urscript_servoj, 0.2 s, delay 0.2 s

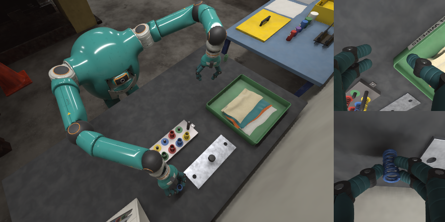R joints 111 39 -71 49 78 -66 -69, 773 -122 53, 44 12 -89, -26 97 0, 15, tips 0 -16 145, 12 15 146, -12 19 146. L joints 117 91 -73 103 -73 98 84, 487 339 165, 0 0 -100, 72 69 0, 50, tips 0 34 145, 12 -33 147, -12 -33 146. Torso joints 378. Base. Camera 810 -165 777, -42 30 -86, 64 77 -5
servoj([1.9344, 0.6879, -1.2310, 0.8624, 1.3683, -1.1549, -1.2076]) # right
rq_move(224) # right
set_thumb([0.000, -0.016, 0.145]) # right
set_index([0.012, 0.015, 0.146]) # right
set_middle([-0.012, 0.019, 0.146]) # right
servoj([2.0491, 1.5938, -1.2710, 1.7892, -1.2718, 1.7164, 1.4608]) # left
rq_move(155) # left
set_thumb([0.000, 0.034, 0.145]) # left
set_index([0.012, -0.033, 0.147]) # left
set_middle([-0.012, -0.033, 0.146]) # left
set_torso([0.378])
set_base([0.000, 0.000, 0.0000])

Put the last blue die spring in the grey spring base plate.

servoj([2.0287, 0.7183, -1.1861, 0.8818, 1.3900, -1.2777, -1.2184]) # right
rq_move(253) # right
set_thumb([0.000, -0.009, 0.142]) # right
set_index([0.012, 0.010, 0.145]) # right
set_middle([-0.012, 0.013, 0.145]) # right
servoj([1.9784, 1.7824, -1.2549, 1.7610, -1.2789, 1.7167, 1.3026]) # left
rq_move(154) # left
